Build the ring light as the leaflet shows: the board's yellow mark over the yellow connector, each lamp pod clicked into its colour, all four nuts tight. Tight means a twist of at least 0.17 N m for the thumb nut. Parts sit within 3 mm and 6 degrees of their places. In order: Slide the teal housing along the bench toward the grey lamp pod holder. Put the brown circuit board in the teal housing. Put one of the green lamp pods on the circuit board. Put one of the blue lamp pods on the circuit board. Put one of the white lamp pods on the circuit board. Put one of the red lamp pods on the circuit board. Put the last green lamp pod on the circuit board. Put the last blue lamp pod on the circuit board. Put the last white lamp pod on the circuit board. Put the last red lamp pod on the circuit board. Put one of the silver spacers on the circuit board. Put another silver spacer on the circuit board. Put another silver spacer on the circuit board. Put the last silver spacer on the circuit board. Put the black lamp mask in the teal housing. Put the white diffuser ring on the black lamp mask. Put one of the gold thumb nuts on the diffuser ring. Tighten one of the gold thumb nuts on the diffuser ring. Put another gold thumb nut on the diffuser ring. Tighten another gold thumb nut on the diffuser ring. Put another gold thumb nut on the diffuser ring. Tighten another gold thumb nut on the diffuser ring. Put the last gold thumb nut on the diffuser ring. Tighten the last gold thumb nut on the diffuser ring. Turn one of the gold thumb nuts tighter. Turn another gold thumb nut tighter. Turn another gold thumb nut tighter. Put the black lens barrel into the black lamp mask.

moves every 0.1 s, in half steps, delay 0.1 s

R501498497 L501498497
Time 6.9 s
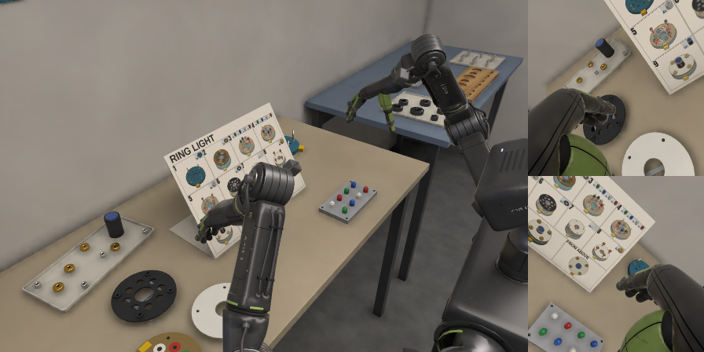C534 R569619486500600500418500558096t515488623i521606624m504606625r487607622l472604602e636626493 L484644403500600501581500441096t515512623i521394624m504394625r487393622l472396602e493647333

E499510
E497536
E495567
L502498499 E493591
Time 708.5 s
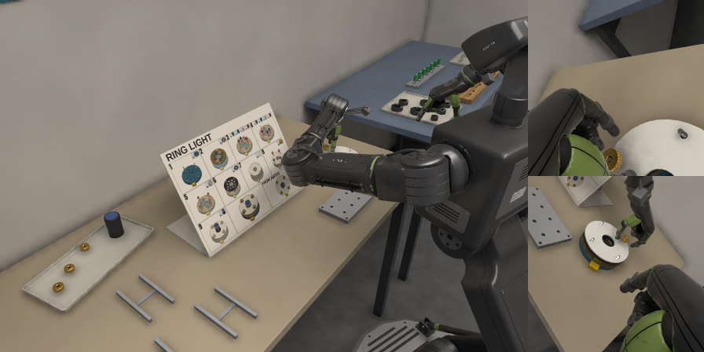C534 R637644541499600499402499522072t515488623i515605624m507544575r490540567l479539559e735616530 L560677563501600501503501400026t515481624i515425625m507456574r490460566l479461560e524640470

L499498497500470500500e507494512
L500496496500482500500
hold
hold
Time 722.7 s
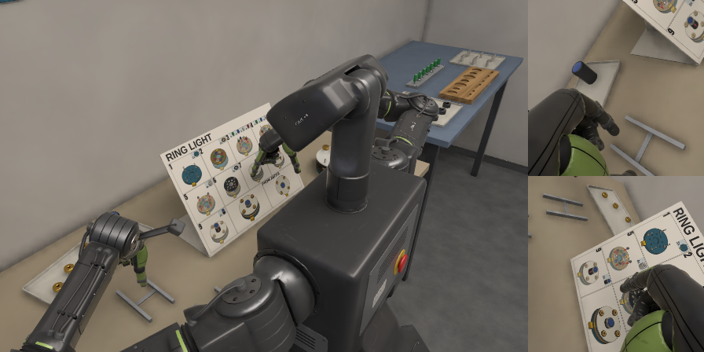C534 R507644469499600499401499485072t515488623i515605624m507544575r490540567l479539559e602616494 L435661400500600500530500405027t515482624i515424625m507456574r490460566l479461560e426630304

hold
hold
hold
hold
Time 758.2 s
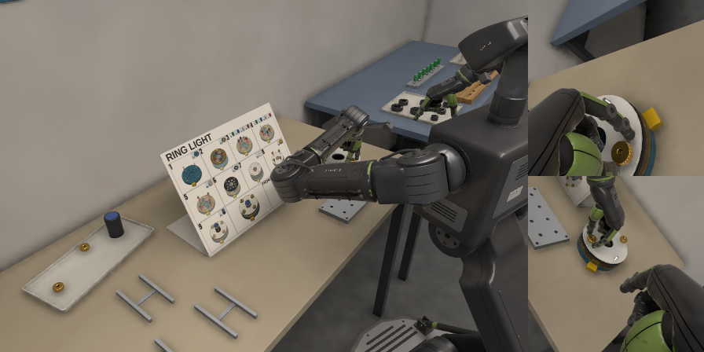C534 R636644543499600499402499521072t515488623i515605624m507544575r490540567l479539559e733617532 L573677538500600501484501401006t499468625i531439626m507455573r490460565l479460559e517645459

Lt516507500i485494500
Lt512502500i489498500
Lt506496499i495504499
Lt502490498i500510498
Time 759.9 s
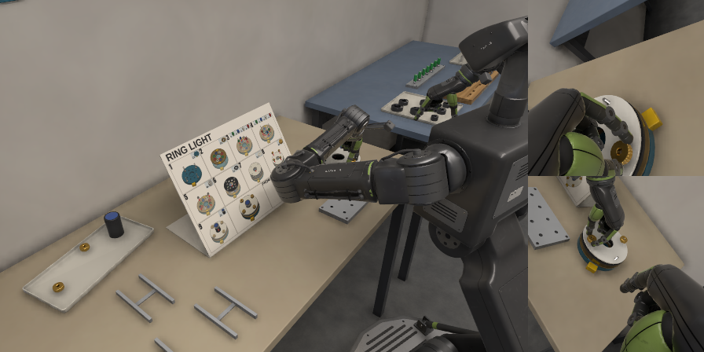C534 R636644542499600499402499521072t515488623i515605624m507544575r490540567l479539559e733617532 L574677538501600501484501401002t502466625i528443626m507455573r490460565l479460559e517645459

Lt501505500i498493500
Lt509508500i490492500
Lt515508500i485493500
Lt514504500i487497500
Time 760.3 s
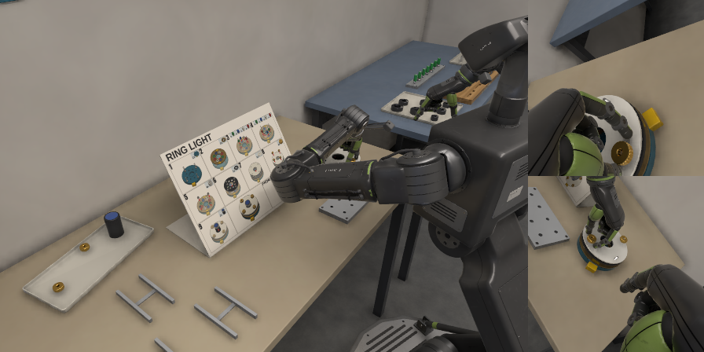C534 R636644543499600499402499521072t515488623i515605624m507544575r490540567l479539559e733617532 L574677538501600501484501401010t502470625i527435626m507455573r490460565l479460559e517645459

Lt509499499i493502499
Lt504492499i499508499
Lt501489498i501511498
Lt498491498i501510498
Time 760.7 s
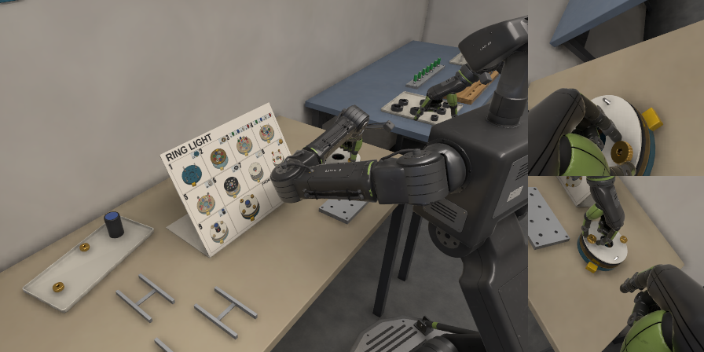C534 R636644542499600499402499521072t515488623i515605624m507544575r490540567l479539559e733617532 L574677538501600501484501401012t516472624i515435625m507455573r490460565l479460559e517645459

Lt498491498i502509498
Lt497491498i503509498
Lt496491498i504509498
Lt495490498i505510498
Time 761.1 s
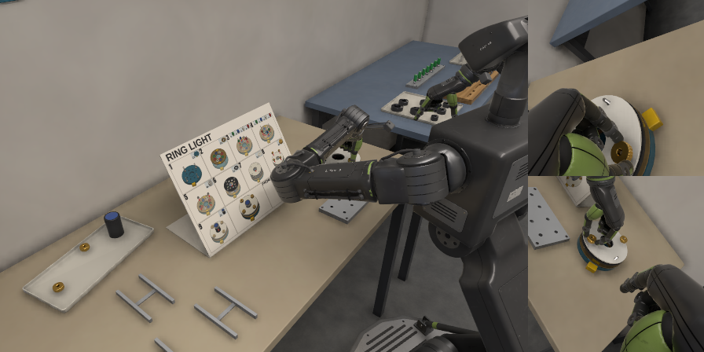C534 R636644542499600499402499521072t515488623i515605624m507544575r490540567l479539559e733617532 L574677538501600501484501401010t514471624i517437626m507455573r490460565l479460559e517645459

Lt495488498i505511497
Lt496487498i504511497
Lt497487499i502511498
Lt499487499i501510498
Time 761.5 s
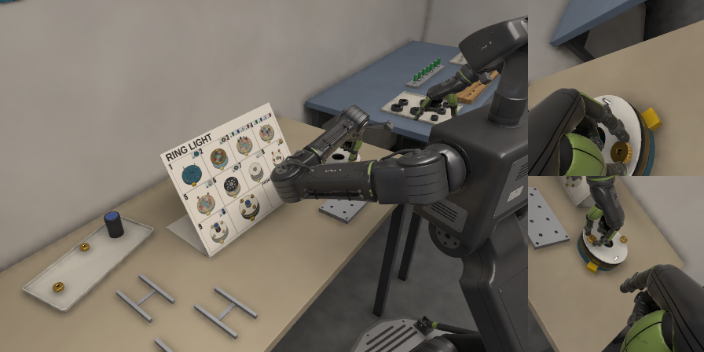C534 R636644542499600499402499521072t515488623i515605624m507544575r490540567l479539559e733617532 L574677538501600501484501401006t506468625i525440625m507455573r490460565l479460559e517645459

Lt496496500i503502500
Lt495499499i505498500
Lt495501499i505497500
Lt499504500i501495500
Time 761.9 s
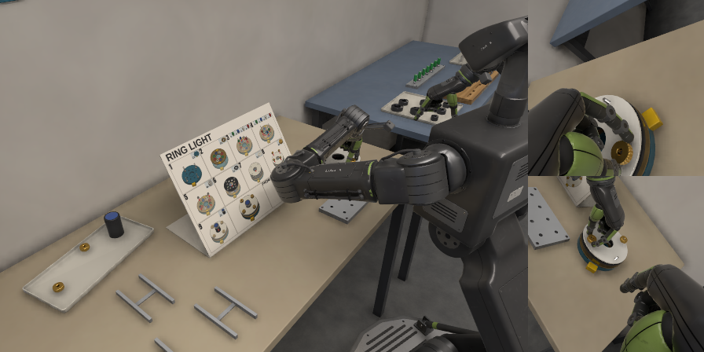C534 R636644542499600499402499521072t515488623i515605624m507544575r490540567l479539559e733617532 L574677538500600501485501401003t500466625i530441626m507455573r490460565l479460559e517645459

Lt507507500i494493500
Lt514508500i487492500
Lt515506500i485494500
Lt510502500i490499500
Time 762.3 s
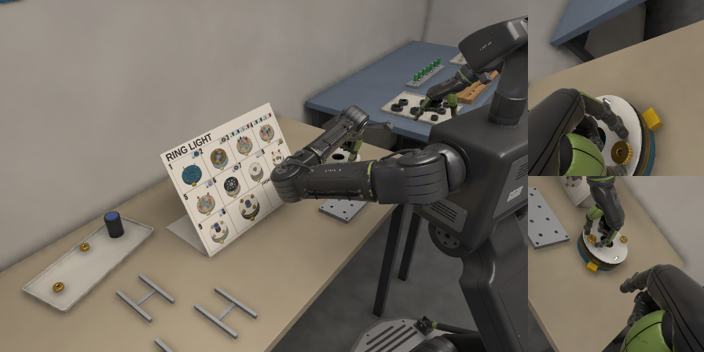C534 R636644542499600499402499521072t515488623i515605624m507544575r490540567l479539559e733617532 L574677538501600501484501401014t509473625i522433626m507455573r490460565l479460559e517645459

Lt505495499i496506499
Lt502490498i500511498
Lt501489498i501511498
Lt498491498
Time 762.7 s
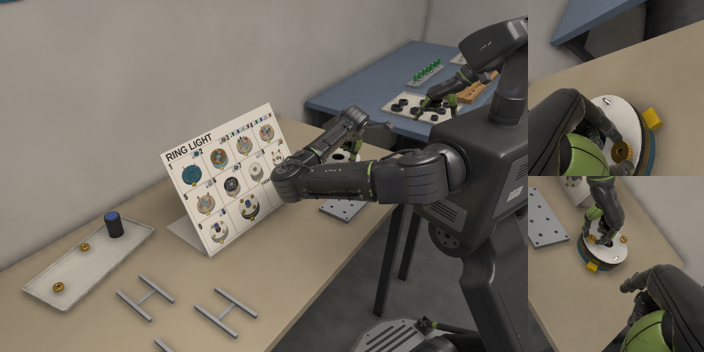C534 R636644543499600499402499521072t515488623i515605624m507544575r490540567l479539559e733617532 L574677538501600501484501401010t515471624i515436626m507455573r490460565l479460559e517645459

Li502509498
Lt497491498i504509498
Lt495490498i505510497
Lt495489498i506510497
Lt496488498i505511497
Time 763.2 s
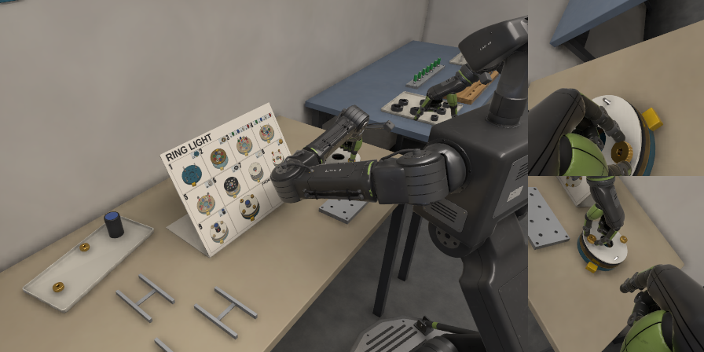C534 R636644542499600499402499521072t515488623i515605624m507544575r490540567l479539559e733617532 L574677538501600501484501401009t511470624i520437626m507455573r490460565l479460559e517645459

Lt497487499i504511498
Lt498487499i501511498
hold
Lt496498499i504499500
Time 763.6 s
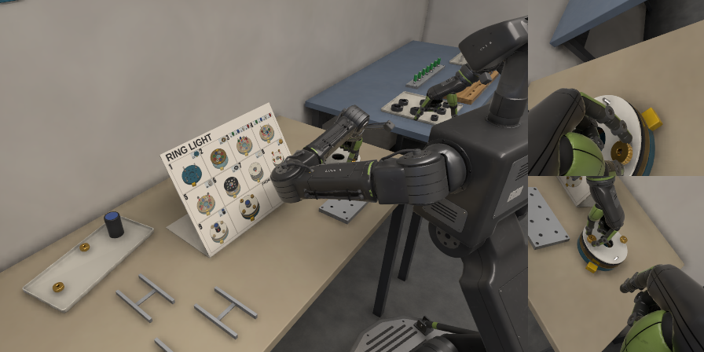C534 R636644542499600499402499521072t515488623i515605624m507544575r490540567l479539559e733617532 L574677538501600501484501401003t503467625i527443626m507455573r490460565l479460559e517645459

Lt495501499i505497500
Lt497502500i504495500
Lt503506500i497493500
Lt511508500i489492500
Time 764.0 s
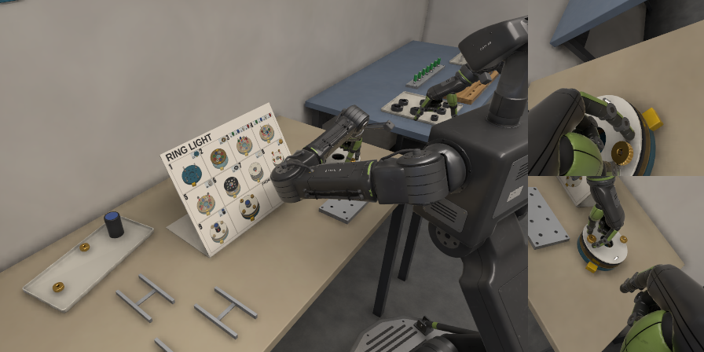C534 R636644543499600499402499521072t515488623i515605624m507544575r490540567l479539559e733617532 L574677538500600501484501401006t498468624i531439626m507455573r490460565l479460559e517645459

Lt516507500i485493500
Lt513503500i488498500
Lt507498499i494503499
Lt502492499i499509499
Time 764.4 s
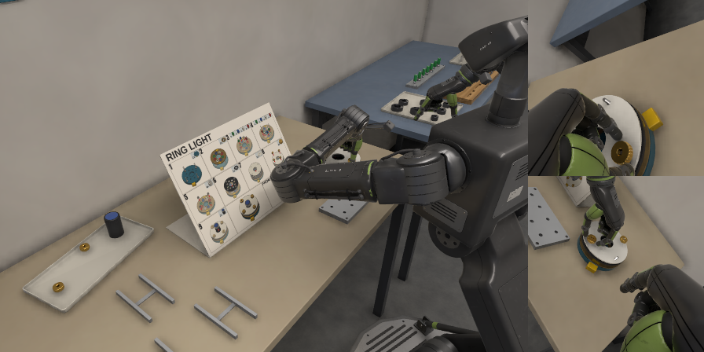C534 R636644542499600499402499521072t515488623i515605624m507544575r490540567l479539559e733617532 L574677538501600501484501401016t515474625i516432626m507455573r490460565l479460559e517645459

Lt501489498i501511498
Lt498491498i501510498
Li502509498
Lt497491498i503509498
Lt496491498i505509498
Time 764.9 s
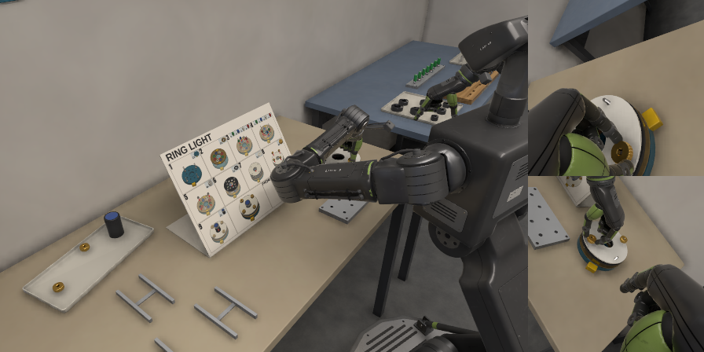C534 R636644542499600499402499521072t515488623i515605624m507544575r490540567l479539559e733617532 L574677538501600501484501401010t515471624i515436625m507455573r490460565l479460559e517645459

Lt495489499i505510498
Lt495488498i505511497
Lt496487498i504511497
Lt498487498i503511497
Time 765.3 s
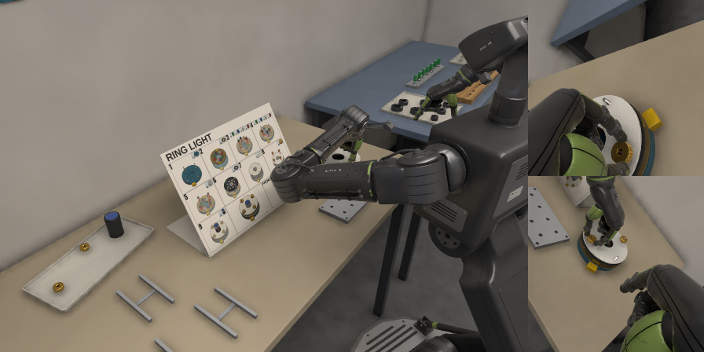C534 R636644542499600499402499521072t515488623i515605624m507544575r490540567l479539559e733617532 L574677538501600501484501401008t508470625i522438626m507455573r490460565l479460559e517645459

Lt500487499i501510498
Lt496497500i503501501
Lt495500500i504497501
Lt496502499i504496500
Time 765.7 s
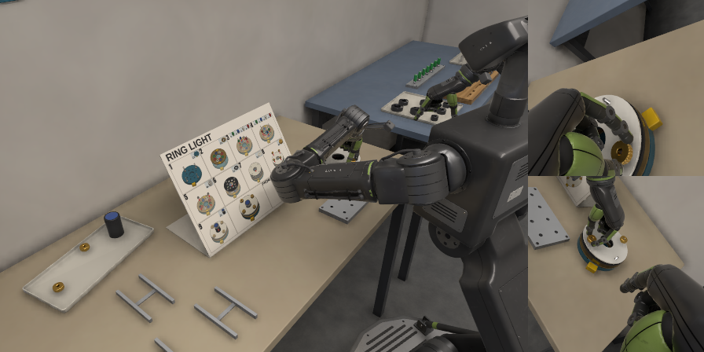C534 R636644542499600499402499521072t515488623i515605624m507544575r490540567l479539559e733617532 L574677538500600501484501401002t502466625i528443626m507455573r490460565l479460559e517645459

Lt501504500i500494500
Lt508508500i492492500
Lt514508500i486492500
Lt515506500i486495500
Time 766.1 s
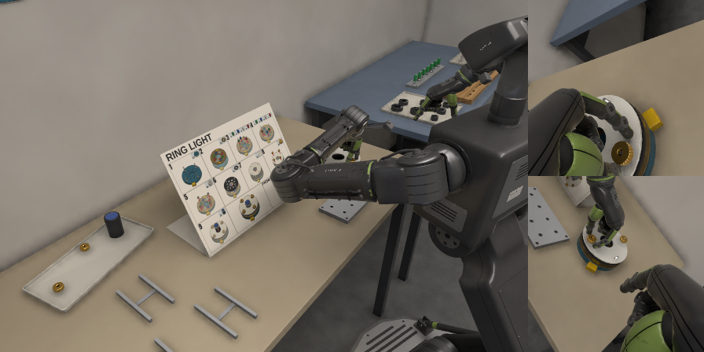C534 R636645543499600499402499521072t515488623i515605624m507544575r490540567l479539559e733617532 L574677538500600501484501401009t502470625i528436626m507455573r490460565l479460559e517645459

Lt510500499i492501499
Lt504494499i497507499
Lt501489498i501511498
Lt498490498i501511498
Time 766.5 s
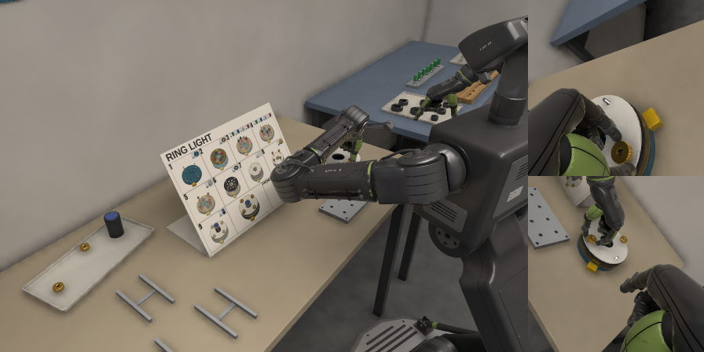C534 R636644542499600499402499521072t515488623i515605624m507544575r490540567l479539559e733617532 L574677538501600501484501401013t516473624i515434625m507455573r490460565l479460559e517645459

hold
Lt497491498i502509498
Lt496491498i504509498
Lt495490498i505510497
Lt495489498i506510497
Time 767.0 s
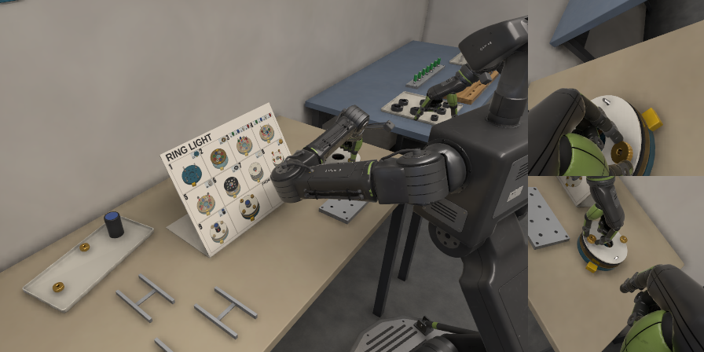C534 R636644543499600499402499521072t515488623i515605624m507544575r490540567l479539559e733617532 L574677538501600501484501401010t513471624i517437626m507455573r490460565l479460559e517645459

Lt496487499i505511498
Lt497487499i503511498
Lt499487499i501511498
Lt496496499i503502500
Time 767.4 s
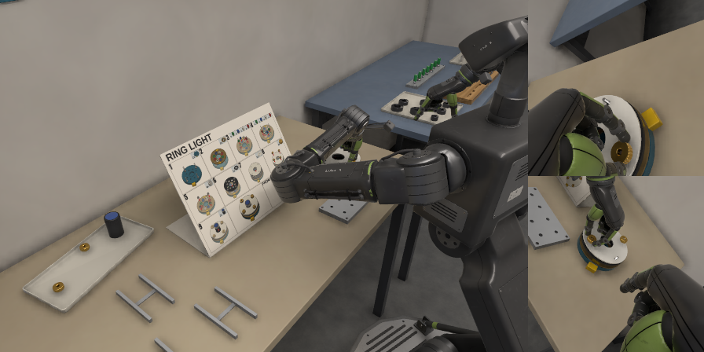C534 R636644542499600499402499521072t515488623i515605624m507544575r490540567l479539559e733617532 L574677538501600501484501401005t505468625i526441626m507455573r490460565l479460559e517645459

L498500499t495499499i504499500
Lt495501499i505497500
Lt498503500i502495500
Lt505507500i495493500
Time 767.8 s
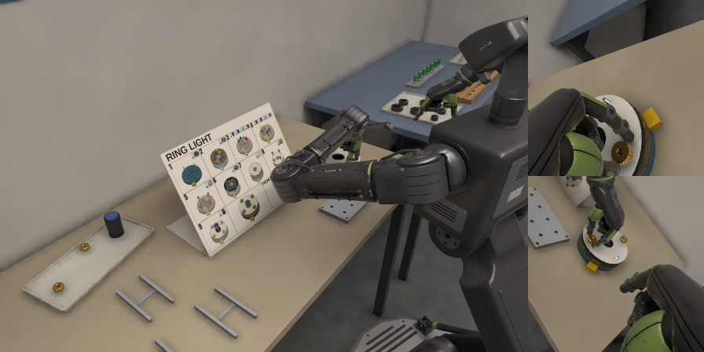C534 R636644543499600499402499521072t515488623i515605624m507544575r490540567l479539559e733617532 L574677538500600501485501401003t499466624i531441626m507455573r490460565l479460559e517645459

Lt512508500i488492500
Lt516507500i485494500
Lt512502500i489498500
Lt506496499i495504499
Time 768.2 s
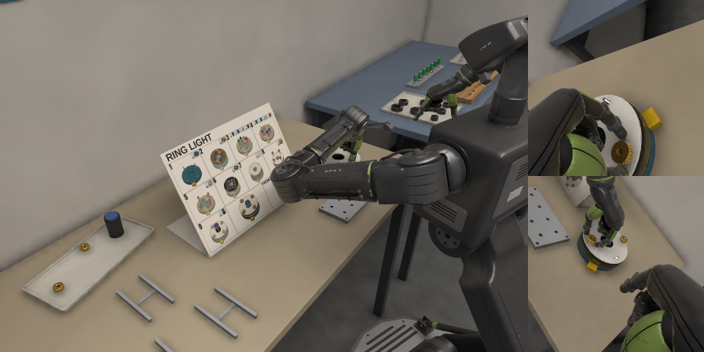C534 R636644542499600499402499521072t515488623i515605624m507544575r490540567l479539559e733617532 L574677538501600501484501401015t510474625i520432626m507455573r490460565l479460559e517645459

Lt502490498i500510498
Lt501489498i502512498
Lt498491499
hold
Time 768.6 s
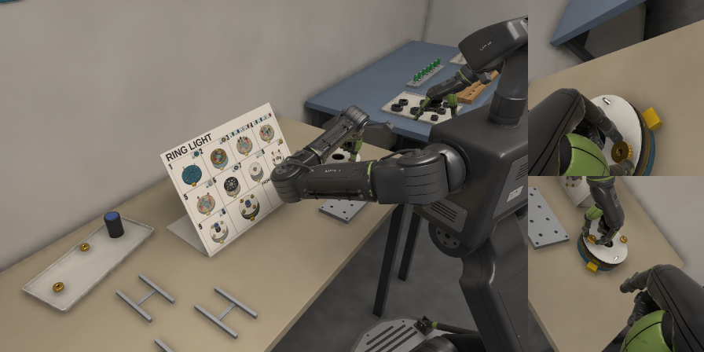C534 R636644543499600499402499521072t515488623i515605624m507544575r490540567l479539559e733617532 L574677538501600501484501401010t516471624i516436626m507455573r490460565l479460559e517645459

Lt497491498i503509498
Lt495490498i504510498
Lt495489498i505510497
Lt495488498i505511497
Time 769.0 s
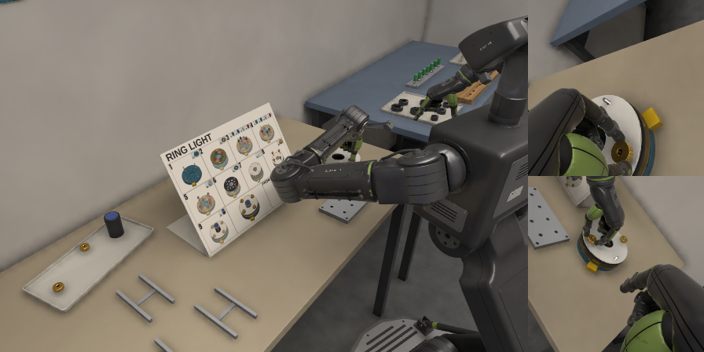C534 R636644542499600499402499521072t515488623i515605624m507544575r490540567l479539559e733617532 L574677538501600501484501401009t511470625i519437626m507455573r490460565l479460559e517645459

Lt496487498i504511497
Lt498487499i502511498
Lt500488499i500510498
Lt496498500i503500500
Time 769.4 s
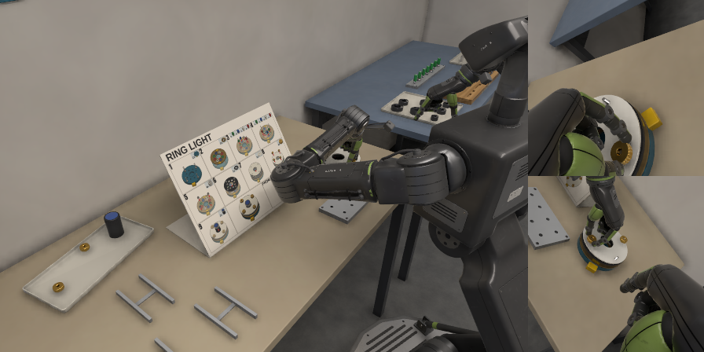C534 R636644542499600499402499521072t515488623i515605624m507544575r490540567l479539559e733617532 L574677538501600501484501401003t503467625i527442626m507455573r490460565l479460559e517645459

Lt495501499i505497500
Lt496502499i504496500
Lt502505500i499494500
Lt510508500i491492500
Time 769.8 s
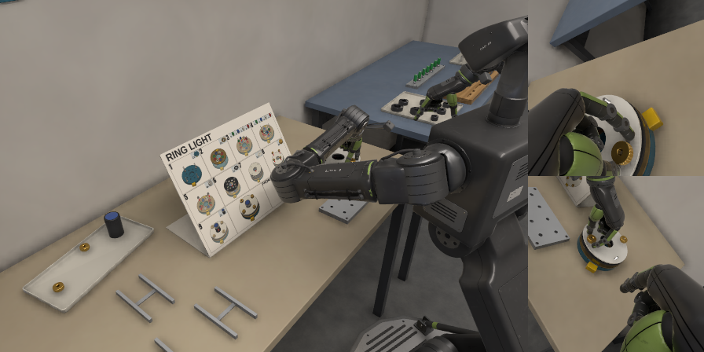C534 R636644543499600499402499521072t515488623i515605624m507544575r490540567l479539559e733617532 L574677538500600501484501401005t498467624i531439626m507455573r490460565l479460559e517645459

Lt515508500i485493500
Lt514504500i487497500
Lt508499499i493502499
Lt504492499i499508499
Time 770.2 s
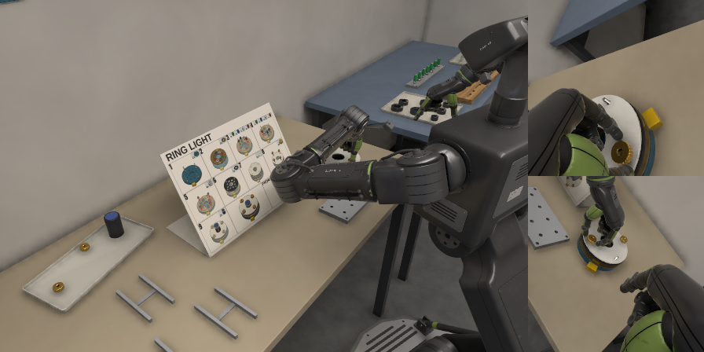C534 R636644542499600499402499521072t515488623i515605624m507544575r490540567l479539559e733617532 L574677538501600501484501401016t514475625i516432626m507455573r490460565l479460559e517645459

Lt501489498i501511498
Lt498491499i501510499
hold
Lt497491498i503509498
Lt496491498i504509497
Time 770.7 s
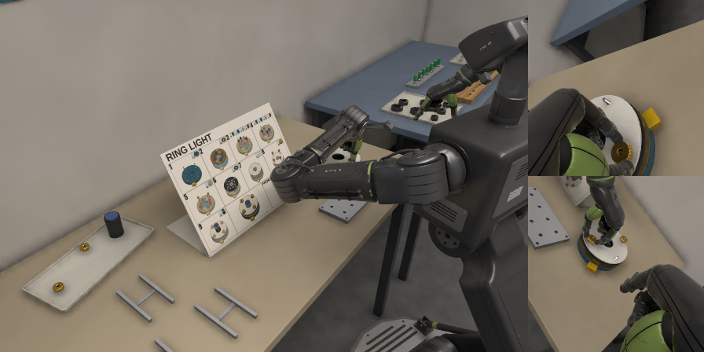C534 R636644542499600499402499521072t515488623i515605624m507544575r490540567l479539559e733617532 L574677538501600501484501401010t515471625i515436626m507455573r490460565l479460559e517645459

Lt495490498i505510497
Lt495488498i505510497
Lt496487498i504511497
Lt497487499i503511498
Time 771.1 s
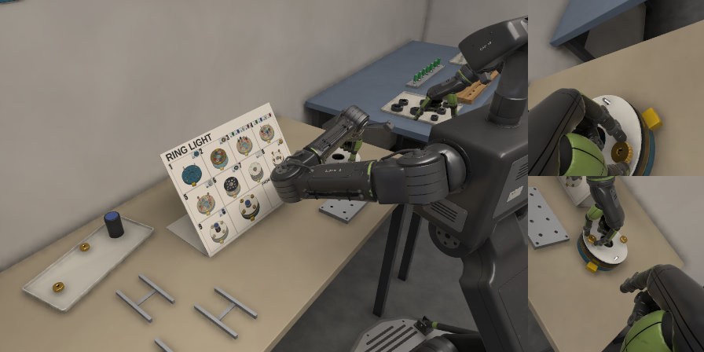C534 R636644542499600499402499521072t515488623i515605624m507544575r490540567l479539559e733617532 L574677538501600501484501401008t509470625i522438626m507455573r490460565l479460559e517645459

Lt499487499i501511498
Lt496497499i503502500
Lt495500499i504498500
Lt495501499i504497500
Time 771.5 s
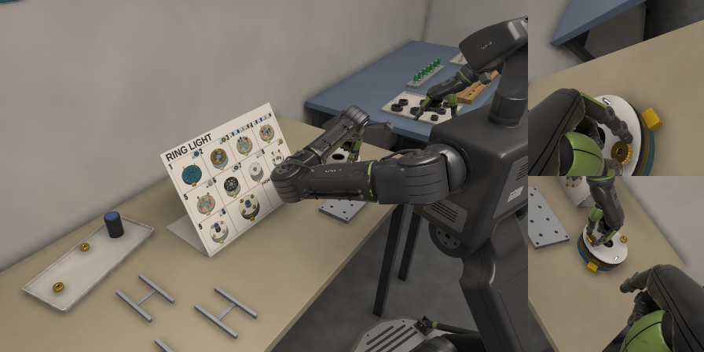C534 R636644542499600499402499521072t515488623i515605624m507544575r490540567l479539559e733617532 L574677538501600501484501401002t502466625i528443626m507455573r490460565l479460559e517645459

Lt499504500i501495500
Lt507507500i494493500
Lt514508500i487492500
Lt516506500i486494500
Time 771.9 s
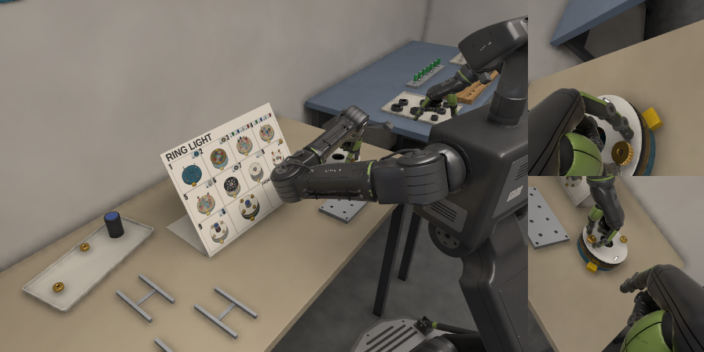C534 R636644543499600499402499521072t515488623i515605624m507544575r490540567l479539559e733617532 L574677538500600501484501401008t500469624i529437626m507455573r490460565l479460559e517645459

Lt511501500i491499500
Lt505495499i496506499
Lt502490498i500511498
Lt501489498i501511498
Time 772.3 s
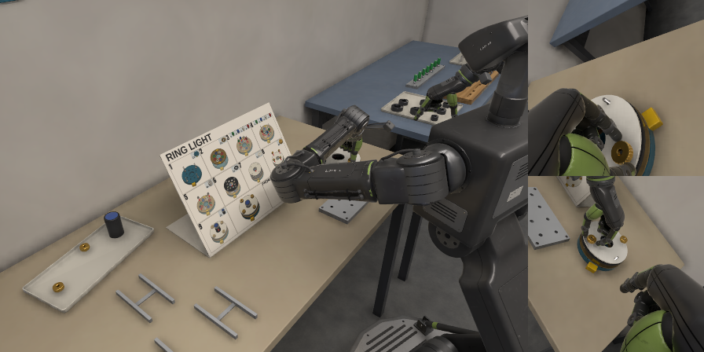C534 R636644542499600499402499521072t515488623i515605624m507544575r490540567l479539559e733617532 L574677538501600501484501401014t516473624i515434626m507455573r490460565l479460559e517645459

Lt498491498
L499498497t497491498i502509498
Lt496491499i504509498
Lt495490498i505510497
Lt495489498i506510497
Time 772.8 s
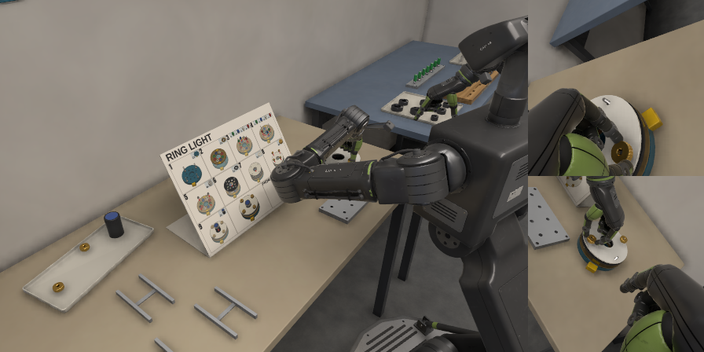C534 R636644542499600499402499521072t515488623i515605624m507544575r490540567l479539559e733617532 L574677538501600501484501401010t514471624i516436626m507455573r490460565l479460559e517645459

Lt496488498i505511497
Lt497487499i503511498
Lt498487499i501511498
hold
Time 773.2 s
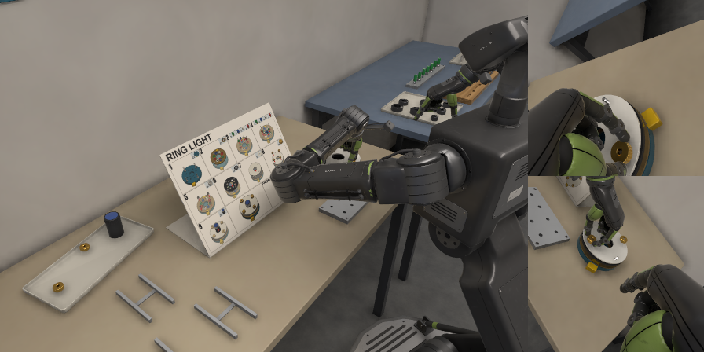C534 R636644542499600499402499521072t515488623i515605624m507544575r490540567l479539559e733617532 L574677538501600501484501401005t506468625i525440625m507455573r490460565l479460559e517645459

Lt496498499i504500500
Lt495501499i505497500
Lt497503499i504495500
Lt503506500i497493500
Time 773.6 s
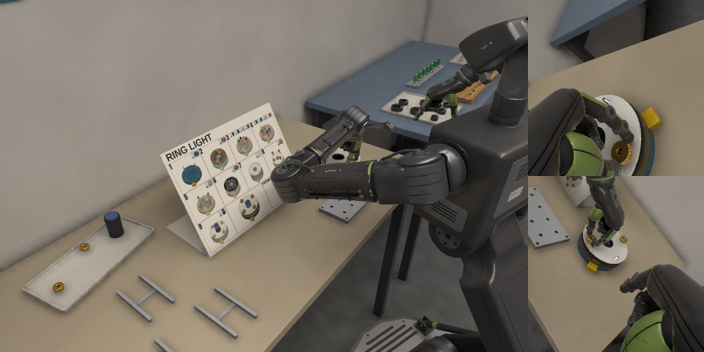C534 R636644543499600499402499521072t515488623i515605624m507544575r490540567l479539559e733617532 L574677538500600501485501401003t499466624i531441626m507455573r490460565l479460559e517645459

Lt511508500i490492500
Lt515507500i485493500
Lt513503500i488497500
Lt507498499i493503499
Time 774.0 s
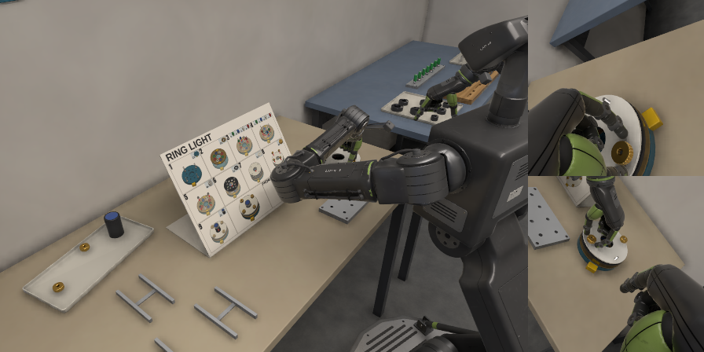C534 R636644542499600499402499521072t515488623i515605624m507544575r490540567l479539559e733617532 L574677538501600501484501401015t509474624i521433626m507455573r490460565l479460559e517645459

Lt503492499i499509499
Lt501489498i501512498
Lt498491499
Li502509498
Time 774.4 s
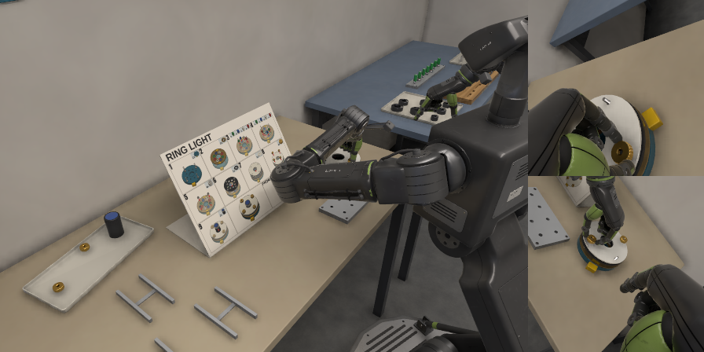C534 R636644543499600499402499521072t515488623i515605624m507544575r490540567l479539559e733617532 L574677538501600501484501401010t516471624i515436626m507455573r490460565l479460559e517645459

Lt497491498i503509498
Lt496490498i505509498
Lt495489498i505510498
Lt495488498i505511497
Lt496487498i504511497
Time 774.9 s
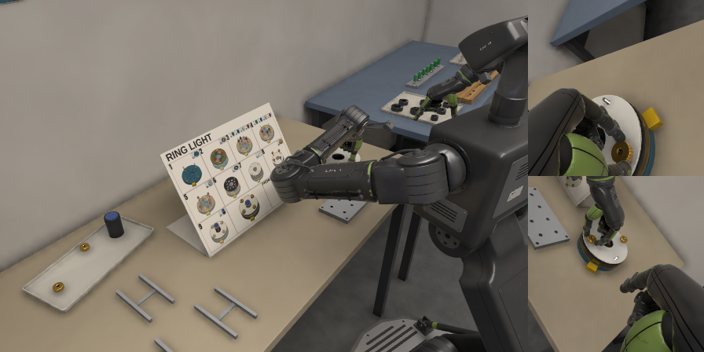C534 R636644542499600499402499521072t515488623i515605624m507544575r490540567l479539559e733617532 L574677538501600501484501401009t511470625i520437626m507455573r490460565l479460559e517645459

Li503511497
Lt500487499i501510498
Lt496497500i503501500
Lt495500500i504498501
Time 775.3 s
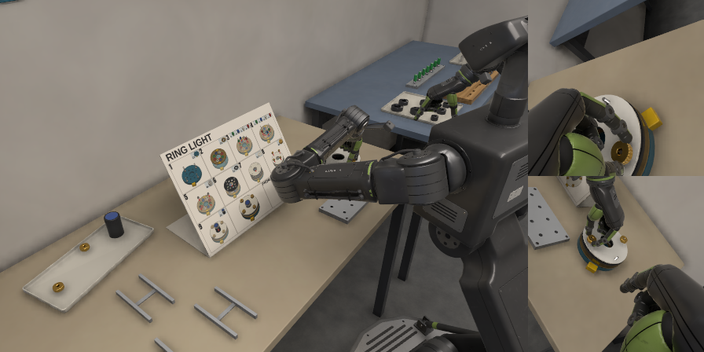C534 R636644542499600499402499521072t515488623i515605624m507544575r490540567l479539559e733617532 L574677538500600501484501401003t503466625i527443625m507455573r490460565l479460559e517645459

Lt496501499i504496500
Lt501505500i500494500
Lt508508500i492492500
Lt514508500i486492500
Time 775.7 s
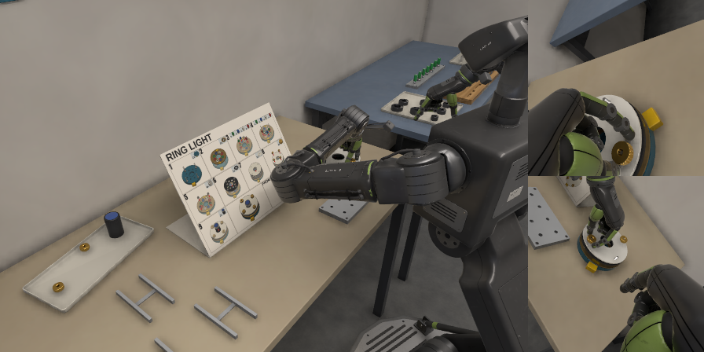C534 R636645543499600499402499521072t515488623i515605624m507544575r490540567l479539559e733617532 L573677538500600501484501401005t499467624i531439626m507455573r490460565l479460559e517645459

Lt515506500i486495500
Lt510500499i492501499
Lt504494499i497507499
Lt501489498i501511498
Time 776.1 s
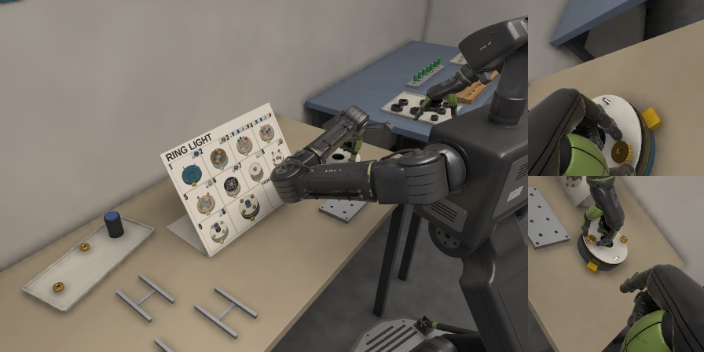C534 R636644542499600499402499521072t515488623i515605624m507544575r490540567l479539559e733617532 L574677538501600501484501401016t515475625i516432626m507455573r490460565l479460559e517645459

Lt498490499i501510499
hold
Lt497491498i502509498
Lt496491498i504509498
Lt495490498i505510497
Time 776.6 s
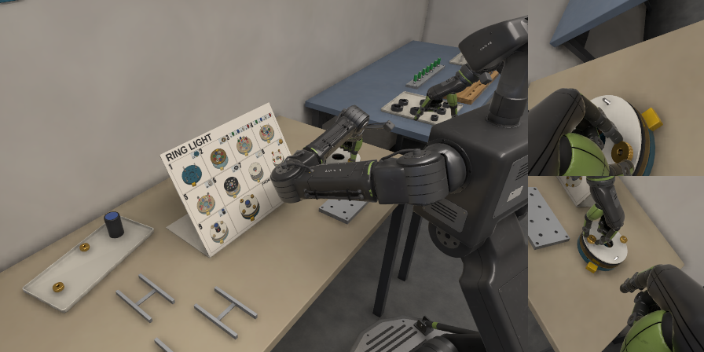C534 R636644542499600499402499521072t515488623i515605624m507544575r490540567l479539559e733617532 L574677538501600501484501401010t515471625i515436626m507455573r490460565l479460559e517645459

Lt495489498i506511497
Lt496488498i505511497
Lt497487498i503511497
Lt499487499i501510498
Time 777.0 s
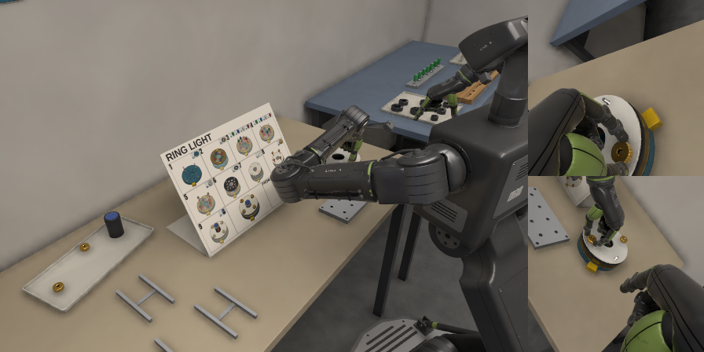C534 R636644542499600499402499521072t515488623i515605624m507544575r490540567l479539559e733617532 L574677538501600501484501401007t507469625i524439626m507455573r490460565l479460559e517645459

Lt496496500i503502501
Lt495499499i504499500
L498500499t495501499i505497500
Lt498503500i502495500
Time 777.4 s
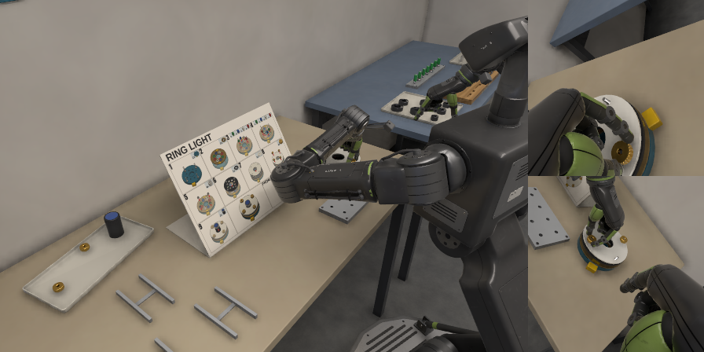C534 R636644542499600499402499521072t515488623i515605624m507544575r490540567l479539559e733617532 L574677538500600501485501401003t501466625i529442626m507455573r490460565l479460559e517645459

Lt505507500i495493500
Lt512508500i487492500
Lt516507500i485494500
Lt512502500i489498500
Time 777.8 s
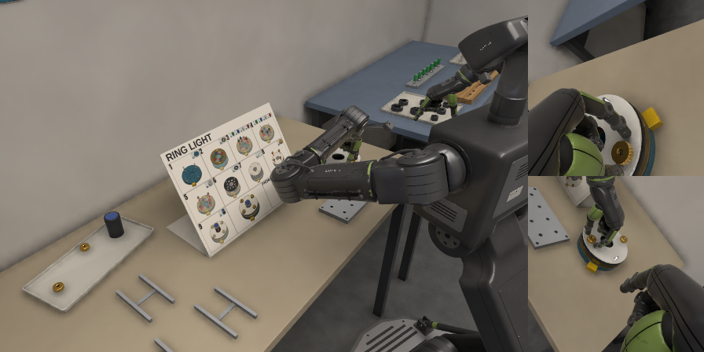C534 R636644543499600499402499521072t515488623i515605624m507544575r490540567l479539559e733617532 L573677538500600501484501401012t504472625i525434626m507455573r490460565l479460559e517645459

Lt506496499i495505499
Lt502490498i500510498
Lt501489498i502511498
Lt498491498i501509498
